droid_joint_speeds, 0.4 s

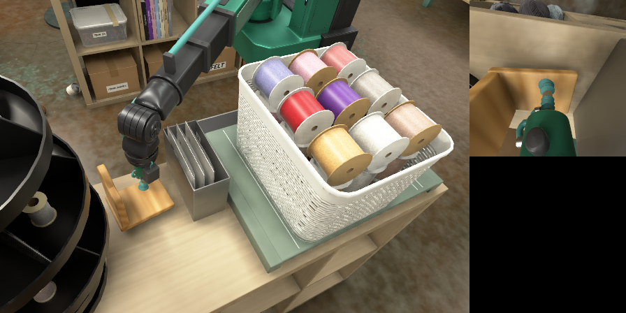R joints -41 85 111 111 0 -77 111, 598 474 800, 10 8 -99, -93 -34 -12, 0. Torso joints 555. Camera 654 918 1450, -36 -53 -77, -89 45 10

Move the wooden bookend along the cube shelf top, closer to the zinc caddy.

[-0.21, 0.02, 0.064, 0.064, 0.03, -0.02, -0.15, 1.00, 0.000]
